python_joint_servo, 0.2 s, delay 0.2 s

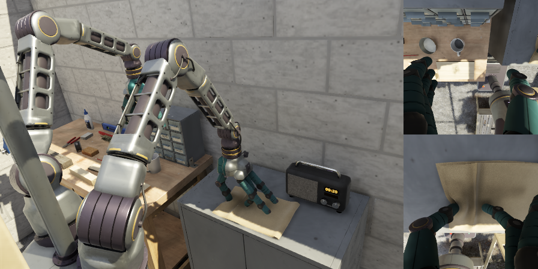R joints -30 58 -34 101 12 31 86, 674 -111 32, -1 -4 -100, 5 -100 4, 64, tips 0 -48 231, 37 163 208, 0 44 234, -37 161 209. L joints -3 23 -19 92 -14 62 82, 666 411 337, 0 0 -100, 0 -100 0, 202, tips 0 120 232, 37 -117 234, 0 -117 234, -37 -117 234. Torso joints 220. Camera -234 -768 935, 67 60 -44, 61 -78 -13
right.servo_j([-0.532, 1.007, -0.590, 1.763, 0.216, 0.541, 1.499])
right.gripper.move(0.064)
right.move_thumb(0.000, -0.048, 0.231)
right.move_index(0.037, 0.163, 0.208)
right.move_middle(0.000, 0.044, 0.234)
right.move_ring(-0.037, 0.161, 0.209)
left.servo_j([-0.053, 0.404, -0.324, 1.602, -0.243, 1.080, 1.436])
left.gripper.move(0.202)
left.move_thumb(0.000, 0.120, 0.232)
left.move_index(0.037, -0.117, 0.234)
left.move_middle(0.000, -0.117, 0.234)
left.move_ring(-0.037, -0.117, 0.234)
torso.move(0.220)

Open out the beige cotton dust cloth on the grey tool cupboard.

right.servo_j([-0.562, 1.010, -0.609, 1.767, 0.211, 0.538, 1.519])
right.gripper.move(0.086)
right.move_thumb(0.000, -0.060, 0.231)
right.move_index(0.037, 0.165, 0.206)
right.move_middle(0.000, 0.056, 0.234)
right.move_ring(-0.037, 0.165, 0.206)
